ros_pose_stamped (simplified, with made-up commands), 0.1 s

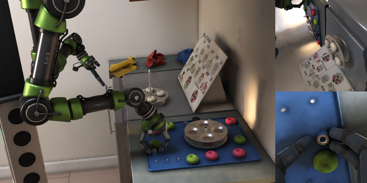R 336 -285 879, 0 0 -100, -84 54 0, 24, tips 0 -21 145, 12 20 146, -12 20 146. L 345 298 986, 18 -92 -35, 30 39 -87, 126, tips 0 75 145, 12 -74 147, -12 -74 147. Base. Camera -230 -1378 1704, 38 82 -42, 89 -45 -7
right_pose: {position: {x: 0.3358, y: -0.2848, z: 0.8791}, orientation: {x: 0.482, y: -0.876, z: 0.000, w: 0.000}}
right_gripper: {position: 0.0244}
right_thumb: {thumb_x: 0.0000, thumb_y: -0.0213, thumb_z: 0.1452}
right_index: {index_x: 0.0115, index_y: 0.0204, index_z: 0.1463}
right_middle: {middle_x: -0.0115, middle_y: 0.0201, middle_z: 0.1463}
left_pose: {position: {x: 0.3448, y: 0.2984, z: 0.9858}, orientation: {x: 0.076, y: 0.818, z: -0.547, w: 0.160}}
left_gripper: {position: 0.1261}
left_thumb: {thumb_x: 0.0000, thumb_y: 0.0752, thumb_z: 0.1454}
left_index: {index_x: 0.0115, index_y: -0.0741, index_z: 0.1465}
left_middle: {middle_x: -0.0115, middle_y: -0.0741, middle_z: 0.1465}
base: {forward: 0.0000, left: 0.0000, turn_left: 0.000}

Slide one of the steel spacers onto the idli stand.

right_pose: {position: {x: 0.3354, y: -0.2846, z: 0.8739}, orientation: {x: 0.482, y: -0.876, z: 0.000, w: 0.000}}
right_thumb: {thumb_x: 0.0000, thumb_y: -0.0215, thumb_z: 0.1452}
right_index: {index_x: 0.0115, index_y: 0.0205, index_z: 0.1462}
right_middle: {middle_x: -0.0115, middle_y: 0.0202, middle_z: 0.1460}
left_pose: {position: {x: 0.3450, y: 0.2984, z: 0.9857}, orientation: {x: 0.076, y: 0.818, z: -0.547, w: 0.161}}
